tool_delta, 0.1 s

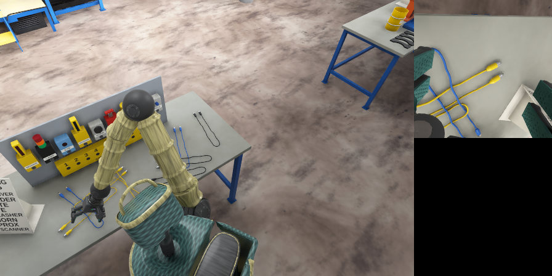R -584 1292 570, -49 84 -23, -80 -54 -27, 112. Base. Camera 1433, 1 76 65, 100 -1 0

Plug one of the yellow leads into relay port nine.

R466446479518501487500 B500500500
